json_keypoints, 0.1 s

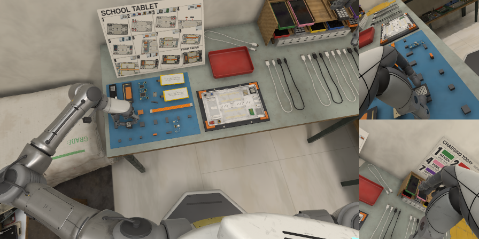R 592 -323 466, 0 0 -100, 100 0 0, 104, tips 9 -10 133, 25 112 135, 7 113 135, -11 113 131. L 509 338 32, -24 -7 -97, -11 99 -4, 9, tips 17 -32 122, 18 -68 124, 7 -47 73, -11 -44 65. Base. Camera 159 132 956, 36 -1 -93, -6 -100 -1
{"right": {"points": [592.5, -322.8, 585.8, 530.4, -322.7, 466.0, 654.1, -322.8, 465.7], "thumb": [8.8, -9.9, 133.1], "index": [24.9, 112.2, 134.9], "middle": [6.5, 112.7, 135.3], "ring": [-11.4, 113.1, 131.4]}, "left": {"points": [537.0, 345.9, 148.0, 507.2, 351.9, 31.0, 510.4, 323.5, 32.3], "thumb": [16.7, -32.5, 122.5], "index": [18.0, -67.8, 124.4], "middle": [7.0, -46.9, 73.0], "ring": [-11.0, -44.3, 64.9]}, "base": [0.0, 0.0, 0.000]}

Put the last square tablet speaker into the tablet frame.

{"right": {"points": [592.4, -322.8, 585.8, 530.3, -322.6, 466.0, 654.0, -322.7, 465.7]}, "left": {"points": [539.0, 328.2, 153.0, 509.4, 328.7, 36.2, 511.8, 308.8, 37.2], "thumb": [16.7, -36.4, 121.4], "index": [18.1, -63.8, 122.9], "middle": [7.0, -46.9, 72.9]}, "base": [0.0, -0.1, 0.000]}
